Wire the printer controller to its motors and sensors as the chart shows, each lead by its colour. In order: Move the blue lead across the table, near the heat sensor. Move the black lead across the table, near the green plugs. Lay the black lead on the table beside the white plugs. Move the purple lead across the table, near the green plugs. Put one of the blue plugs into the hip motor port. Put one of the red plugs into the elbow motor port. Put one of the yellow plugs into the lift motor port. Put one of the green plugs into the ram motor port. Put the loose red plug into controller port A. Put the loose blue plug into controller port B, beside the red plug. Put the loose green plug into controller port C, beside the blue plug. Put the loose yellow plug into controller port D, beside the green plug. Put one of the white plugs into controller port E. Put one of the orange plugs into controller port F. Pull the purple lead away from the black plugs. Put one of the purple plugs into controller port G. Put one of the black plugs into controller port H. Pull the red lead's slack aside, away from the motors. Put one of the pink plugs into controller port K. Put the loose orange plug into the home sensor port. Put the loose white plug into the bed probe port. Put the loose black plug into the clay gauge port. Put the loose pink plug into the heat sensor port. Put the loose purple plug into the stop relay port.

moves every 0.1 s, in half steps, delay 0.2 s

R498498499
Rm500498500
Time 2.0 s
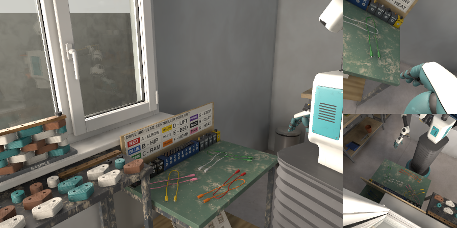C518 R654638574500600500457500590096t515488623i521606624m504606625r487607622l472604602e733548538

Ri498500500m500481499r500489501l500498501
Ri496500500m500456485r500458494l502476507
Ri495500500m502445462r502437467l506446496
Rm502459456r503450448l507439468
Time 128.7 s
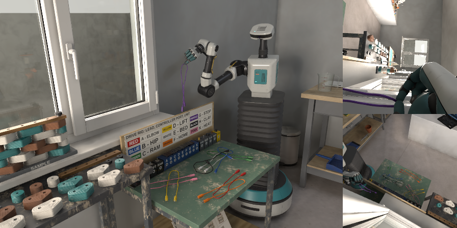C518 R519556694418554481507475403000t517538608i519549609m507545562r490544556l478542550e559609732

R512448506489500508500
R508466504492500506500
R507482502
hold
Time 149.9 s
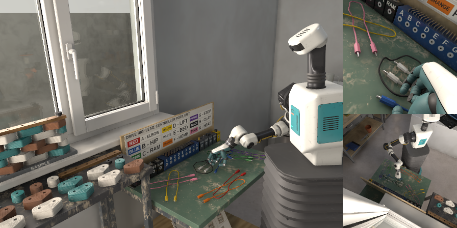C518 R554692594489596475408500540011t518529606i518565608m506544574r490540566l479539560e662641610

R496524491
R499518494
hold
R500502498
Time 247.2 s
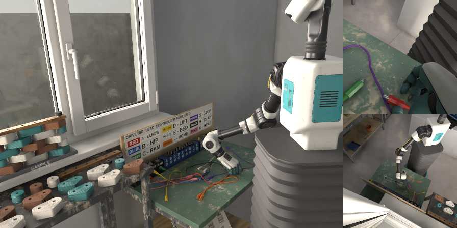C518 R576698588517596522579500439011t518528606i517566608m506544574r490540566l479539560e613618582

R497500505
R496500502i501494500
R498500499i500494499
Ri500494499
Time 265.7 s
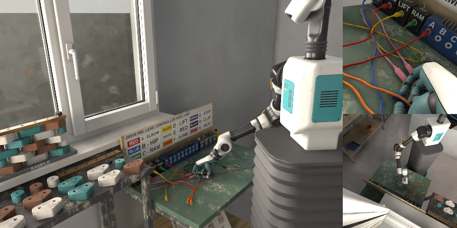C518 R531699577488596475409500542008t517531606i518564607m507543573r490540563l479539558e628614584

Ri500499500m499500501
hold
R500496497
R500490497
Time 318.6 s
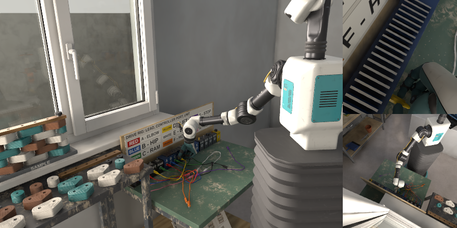C518 R506690615446582479557553563006t518531607i519559609m507545563r490543556l478541551e590611585

Rt500503500m499499507r500497504l501498504
Ri500498500m499500505r500498504l501499504
R502496497t500502500r500499505
R506490499l500501503
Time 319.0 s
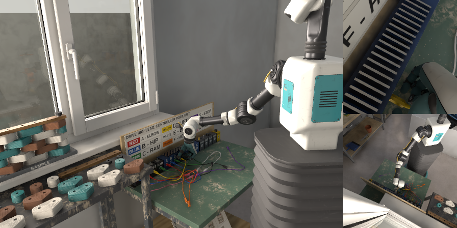C518 R506690615446582479557553563013t517527607i517567608m506543572r490540562l478539556e590611585

R512482501l500500501
R524474504502492501500l500500501
R538468502504480501500m500500501
R547470496508464499500
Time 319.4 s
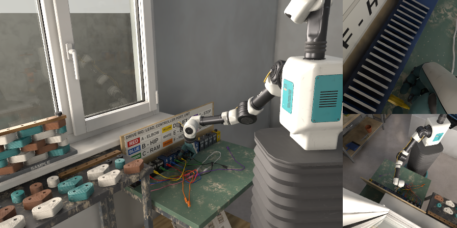C518 R507688616446582479556553563011t517528606i517566608m506543573r490540566l479539559e593611587

R550480488513448499500
R550494481514440500500
R547500474514438500500
R544502472514438500500
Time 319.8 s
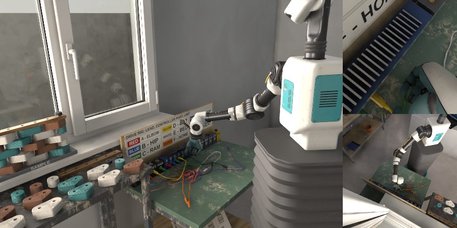C518 R517684615454584471537548580011t517528606i517566608m506543574r490540566l479539559e606606593

R542504471516440501500
R537504475513446502500
R530502477512456501500
R520500485509468501500
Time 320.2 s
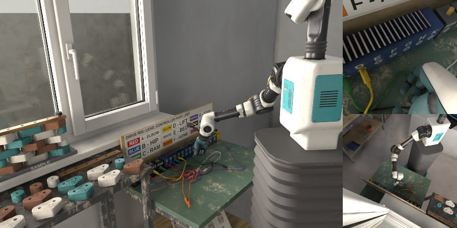C518 R526686609467587464500539592011t517528606i517566608m506543574r490540566l479539559e616601597

R512500489506480502500
R507498493502488501500
hold
hold
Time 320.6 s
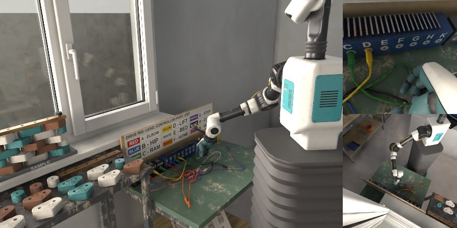C518 R530686607474589462481533592011t517528606i517566608m506543574r490540566l479539559e619599598

hold
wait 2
R498498499
hold
hold
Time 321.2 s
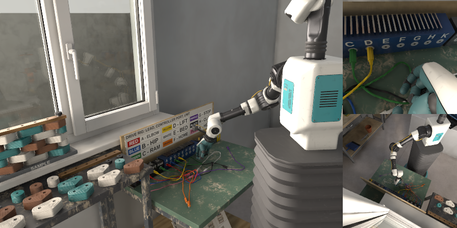C518 R530686606474589462480534592011t517528606i517566608m506543574r490540566l479539559e619599599

R500496497
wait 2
B498498502
B493494508
B486488517
B480481525
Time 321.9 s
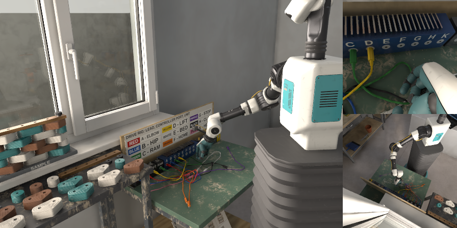C518 R530686606475589462479534592011t517528606i517566608m506543574r490540566l479539559e619599599

R504498501 B475477530
B473475532
B474476531
B477478528
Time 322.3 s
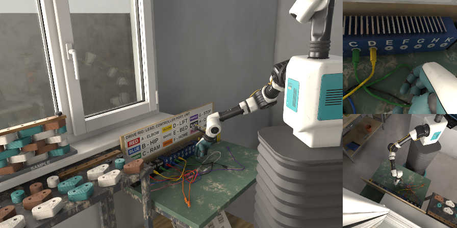C518 R530687608477589460473534590011t517528606i517566608m506543574r490540566l479539559e620599608

B482484522
B489491513
hold
hold
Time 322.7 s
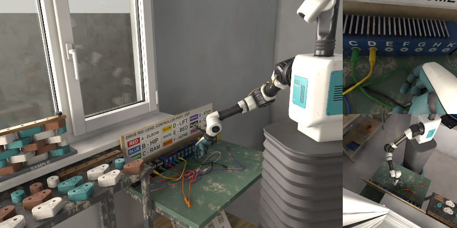C518 R530687610480589458466534588011t517528606i517566608m506543574r490540566l479539559e619599615

hold
hold
hold
hold
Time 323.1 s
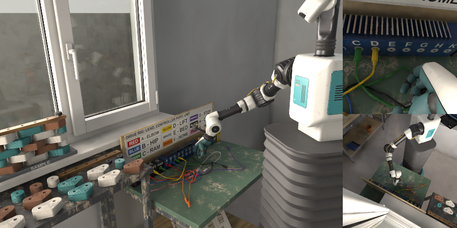C518 R530686609480589458466534588011t517528606i517566608m506543574r490540566l479539559e619599615

hold
hold
hold
R500496497501496501500
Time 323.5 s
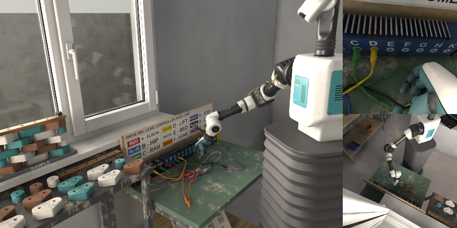C518 R530687609480589458466534588011t517528606i517566608m506543574r490540566l479539559e619599615

R498498496503490503500
R498498493507480504500
R498496490510470504500
R500494486514460508500
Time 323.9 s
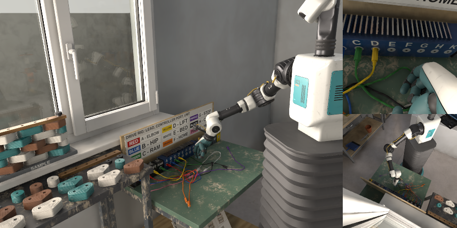C518 R530687609481589458462532587011t517528606i517566608m506543574r490540566l479539559e620599615

R500496483517452511500
R500498480519450512500
R498498482520450514500
R500500480520452514500
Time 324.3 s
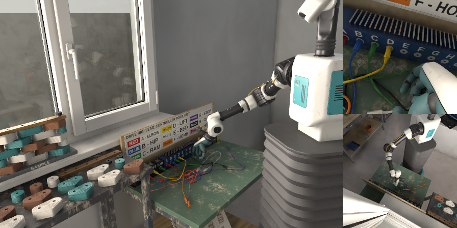C518 R530687607487592463437521575011t517528606i517566608m506543574r490540566l479539559e622598615

R501504479520456514500
R499508477516466512500
R500514480512476511500
R498516484507488507500
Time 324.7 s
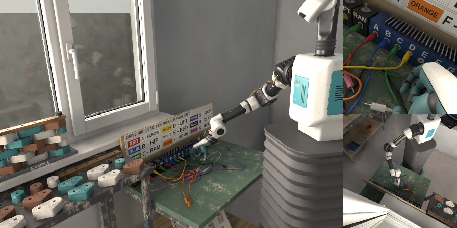C518 R530687603489596473415505553011t517528606i517566608m506543574r490540566l479539559e624600614

R497514489
R497506492
R500500494500500500500
hold
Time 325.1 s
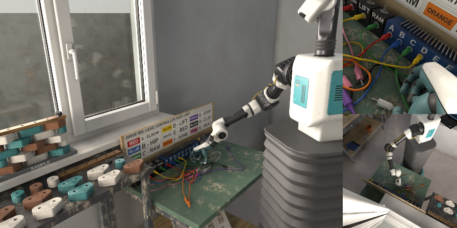C518 R529691601487596476411500546011t517528606i517566608m506543574r490540566l479539559e625604611

hold
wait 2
R487498471
R475502448
R472512443
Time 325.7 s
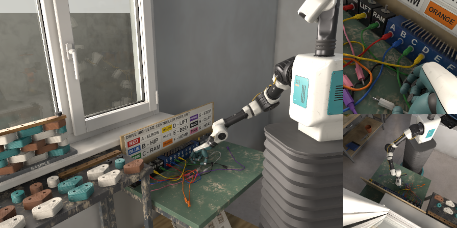C518 R529691601487596476411500546011t517528606i517566608m506543574r490540566l479539559e625605611

R481522459
R492526479
R501524496500498500500
R506518508
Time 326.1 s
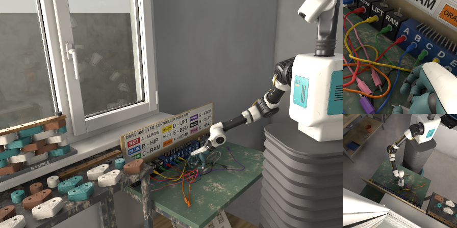C518 R524695592487596476411500546011t517528606i517566608m506543574r490540566l479539559e623613604

R506510514
R509502517
R512498517
R513498518
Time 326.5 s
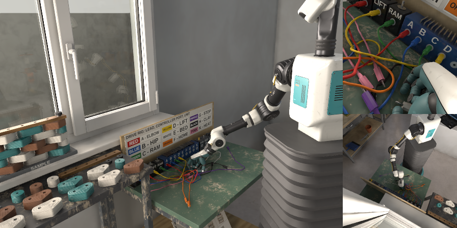C518 R525698593488596475411500545011t517528606i517566608m506543574r490540566l479539559e623614603

R510498518
R509498514
R507498510
hold
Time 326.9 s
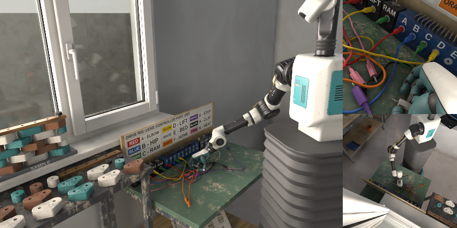C518 R527698597488596475411500545011t518528606i517566608m506543574r490540566l479539559e624612605

hold
hold
R500500497t499505500i500495500
R500504497i501495500
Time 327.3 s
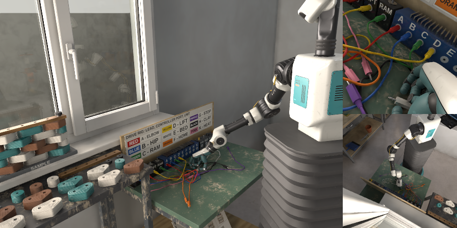C518 R528698598488596475411500545011t518528606i517566608m506543574r490540566l479539559e624611605

Ri501495500
R503502497t499502500i501494500
hold
Rt499497500i501494499
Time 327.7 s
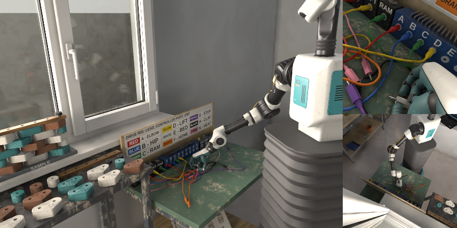C518 R528699598488596475411500545004t519533606i518561608m506543574r490540566l479539559e624612604

Rt499506496i501491495m500500499r500500499l500500499
Rt501516491i503484489m500500497r500500497l501500498
Rt503524485i505480484l501500497
Ri505479485m500500497r500500497
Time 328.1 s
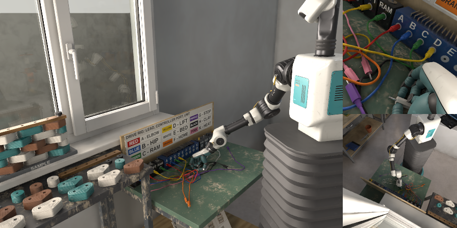C518 R528699599488596475411500545001t518533606i519556607m506543574r490540566l478539559e624612604

Rt502519489i504482488m500500497r500500497l501501497
Rt501515493i503485492m500500497r500500497
Rt500512495i502488494m500500497r500500497l500500498
R500496497t501515492i503484491m500500497r500500497l500500498
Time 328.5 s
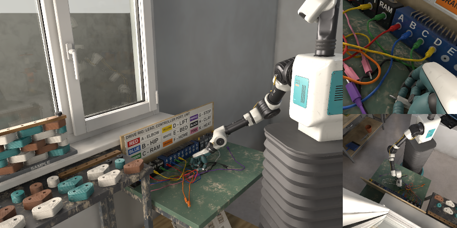C518 R528699599488596475411500545000t519535605i519556607m506543569r490540562l479539555e624612604

R500492497t501518489i503482488m500500497l500500498
R504490493t502521487i502480486m500500497r500501497l500501498
R511490483t502518489i503482488m500500497l500501498
R521492473t502513493i503486492m500500497r500501498
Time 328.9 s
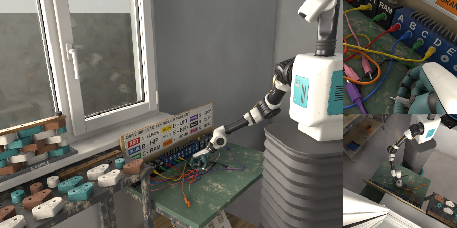C518 R528698599487596475411500545000t518535606i519556608m506543566r490540559l479540553e624611605

R525494468t501511494i502488493m500501498l500501499
R528496468r499501499
R526496470t501512494m500502500l500501500
R526496470
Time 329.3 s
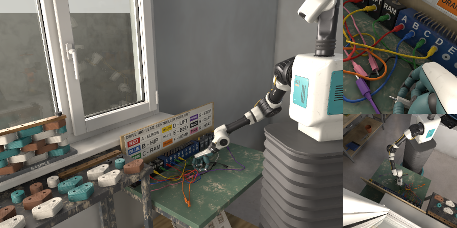C518 R532698594487596476411500545000t518535606i521556608m506544562r490541556l478541551e628610606

R525494468r500502500
R525496468
R525496468
R526498470
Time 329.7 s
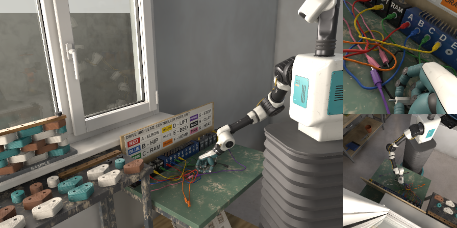C518 R537698588487596476411500545001t516534607i524555608m506546563r490543556l478542551e631609607

R525496471
R522498474
R512502484
R504504493
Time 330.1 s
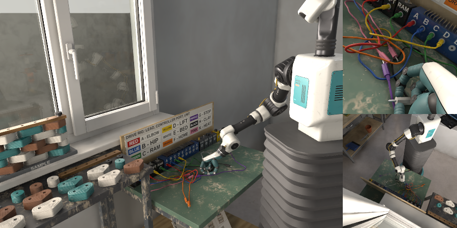C518 R542697583487596476411500545001t516534607i524555608m506546563r490543556l478542551e635609606

hold
Rt503513492i497488493
R500502500t504516491i498486492
Rt504518489i499484489
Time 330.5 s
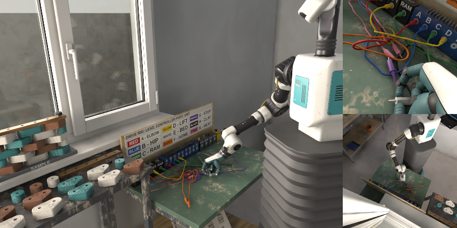C518 R543698581487596475411500545001t516534607i524555608m506546563r490543556l478542551e635610605

R499498499t504521488i502481487
hold
hold
Rt504520488
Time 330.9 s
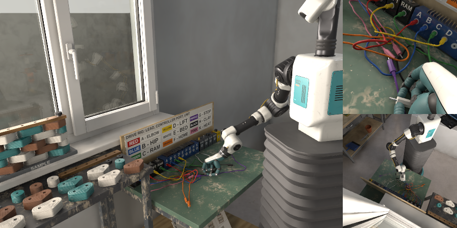C518 R543698581487596475411500545001t516535606i519556608m506546563r490543556l478542551e635610605

hold
R500498497
hold
hold
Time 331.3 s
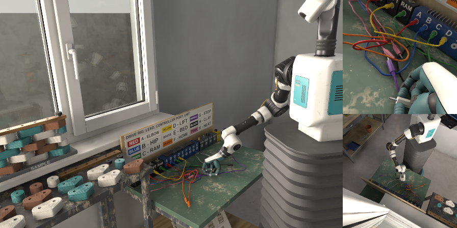C518 R543698581487596475411500545001t517535606i519556608m506546563r490543556l478542551e635610605

hold
hold
R500498500t503517494i503484493m500499501r500499501l500500501
R501500501t504499510i499503510m500499505r500498504l500500503
